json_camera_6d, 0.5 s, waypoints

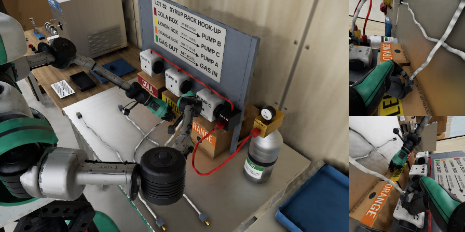R 80 -14 1066, 52 32 80, -59 -54 60, 6, tips 16 32 123, 15 62 125, 7 45 63, -10 43 56, -22 42 51. L -28 8 1312, 50 30 81, -64 -51 58, 7, tips 15 -31 124, 15 -61 125, 7 -45 63, -10 -43 56, -22 -42 50. Base. Camera 944, -1 -74 -67
{"right": {"position": [0.080, -0.014, 1.066], "rotation": [-0.617, 0.782, 0.090, -0.594, -0.537, 0.599], "gripper": 0.006, "thumb": [0.016, 0.032, 0.123], "index": [0.015, 0.062, 0.125], "middle": [0.007, 0.045, 0.063], "ring": [-0.010, 0.043, 0.056], "little": [-0.022, 0.042, 0.051]}, "left": {"position": [-0.028, 0.008, 1.312], "rotation": [-0.588, 0.806, 0.067, -0.636, -0.513, 0.576], "gripper": 0.007, "thumb": [0.015, -0.031, 0.124], "index": [0.015, -0.061, 0.125], "middle": [0.007, -0.045, 0.063], "ring": [-0.010, -0.043, 0.056], "little": [-0.022, -0.042, 0.050]}, "base": [0.000, 0.000, 0.000]}

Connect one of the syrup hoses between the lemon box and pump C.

{"right": {"position": [0.086, -0.013, 1.075], "rotation": [-0.617, 0.782, 0.091, -0.593, -0.538, 0.599], "gripper": 0.000, "thumb": [0.022, 0.070, 0.103], "index": [0.025, 0.021, 0.101], "middle": [0.007, 0.045, 0.063], "ring": [-0.011, 0.044, 0.055], "little": [-0.021, 0.041, 0.051]}, "left": {"position": [-0.027, 0.007, 1.312], "rotation": [-0.589, 0.805, 0.068, -0.634, -0.513, 0.579], "gripper": 0.000, "thumb": [0.020, -0.071, 0.103], "index": [0.024, -0.021, 0.102], "middle": [0.007, -0.045, 0.063], "ring": [-0.011, -0.042, 0.056], "little": [-0.022, -0.042, 0.050]}, "base": [0.000, 0.000, 0.000]}
